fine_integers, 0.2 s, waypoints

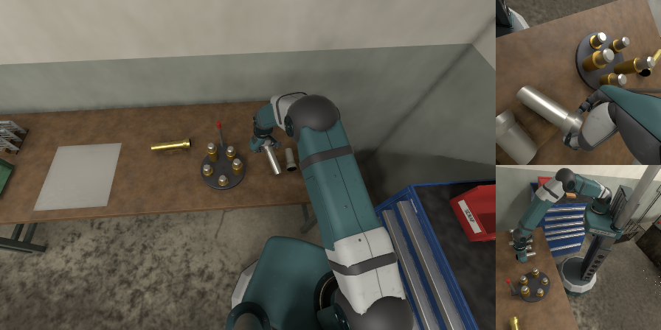R 534 353 901, 50 -37 -79, -43 68 -59, 25, tips 16 19 124, 16 75 125, 6 44 65. Base. Camera 0 201 1737, 44 20 -88, 42 -91 0
53382,35288,90140,-8336,25254,-7549,2493,1614,1925,12412,1557,7463,12516,621,4374,6546,0,0,0

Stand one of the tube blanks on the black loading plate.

47652,35840,96372,-8755,25042,-7440,966,1640,3318,12145,1712,5922,12224,649,4475,6261,10,0,5
